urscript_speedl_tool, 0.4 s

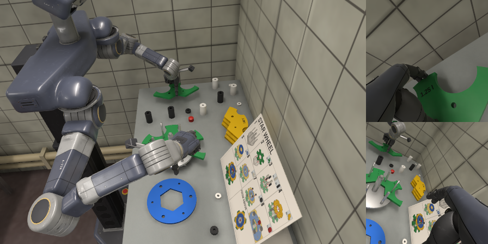R -46 659 537, 9 98 19, 41 -21 89, 96, tips 15 -12 123, 24 106 124, 6 106 126, -10 40 66, -21 39 60. L -110 904 1223, 0 100 0, 14 0 -99, 92, tips 15 6 124, 24 -101 125, 6 -101 125, -9 -40 58, -21 -40 53. Base. Camera 974, -5 69 72, 100 7 0

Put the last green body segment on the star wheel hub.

speedl(in_tool([0.001, 0.000, 0.000, 0.00, 0.00, 0.00]), a=5) # right
rq_move(0) # right
set_thumb([0.000, 0.000, 0.000]) # right
set_index([0.000, 0.000, 0.000]) # right
set_middle([0.000, 0.000, 0.000]) # right
set_ring([0.000, 0.000, 0.000]) # right
set_little([0.000, 0.000, 0.000]) # right
speedl(in_tool([0.012, 0.057, -0.121, 0.01, 0.00, 0.70]), a=5) # left
rq_move(50) # left
set_thumb([0.000, 0.000, 0.000]) # left
set_index([0.000, 0.000, 0.000]) # left
set_middle([0.000, 0.000, 0.000]) # left
set_ring([-0.001, -0.004, -0.005]) # left
set_little([-0.001, -0.002, -0.003]) # left
set_base([0.000, 0.000, 0.000])
